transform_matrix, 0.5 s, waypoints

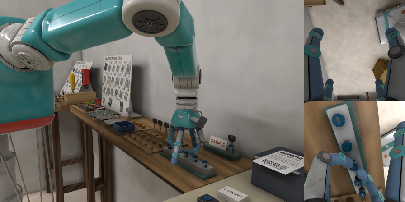R 323 -509 28, -4 -3 -100, -22 97 -2, 11, tips 0 -12 111, 87 0 116, 0 13 110, -81 0 120. L 269 503 236, 0 0 -100, 42 -91 0, 126, tips 0 73 123, 73 0 123, 0 -73 123, -73 0 123. Base. Camera -240 -864 294, 75 64 -18, 65 -76 0
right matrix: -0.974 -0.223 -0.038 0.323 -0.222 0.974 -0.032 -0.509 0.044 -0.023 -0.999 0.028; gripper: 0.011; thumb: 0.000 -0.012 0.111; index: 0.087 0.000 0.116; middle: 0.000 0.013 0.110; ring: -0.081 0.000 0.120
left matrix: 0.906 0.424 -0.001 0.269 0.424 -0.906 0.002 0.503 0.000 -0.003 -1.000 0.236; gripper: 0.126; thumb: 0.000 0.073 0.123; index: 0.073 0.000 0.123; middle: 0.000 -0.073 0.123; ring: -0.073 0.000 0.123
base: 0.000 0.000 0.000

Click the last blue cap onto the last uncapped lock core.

right matrix: -0.974 -0.224 -0.042 0.323 -0.222 0.974 -0.034 -0.509 0.049 -0.024 -0.999 0.032; gripper: 0.018; thumb: 0.000 -0.016 0.111; middle: 0.000 0.017 0.111
left matrix: 0.909 0.417 0.001 0.269 0.417 -0.909 0.002 0.502 0.002 -0.001 -1.000 0.236; index: 0.072 0.000 0.123
base: 0.000 0.000 0.001
